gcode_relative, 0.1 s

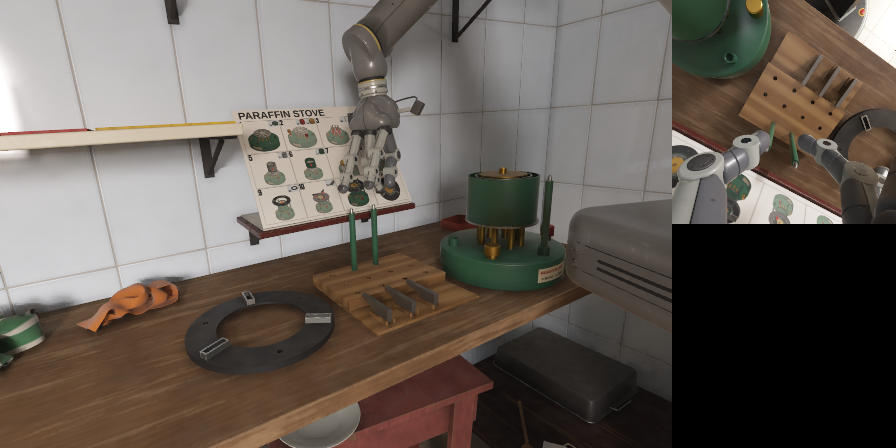R 552 276 235, -6 -7 -100, -76 65 0, 32, tips 0 -29 176, 30 124 157, 0 27 178, -30 119 162. Base. Camera -228 487 355, 96 -12 -25, -14 -99 -6

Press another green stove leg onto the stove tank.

G91 G1 X5.2 Y14.8 Z-3.9 A-0.2 B0.2 C0.7 S31.9
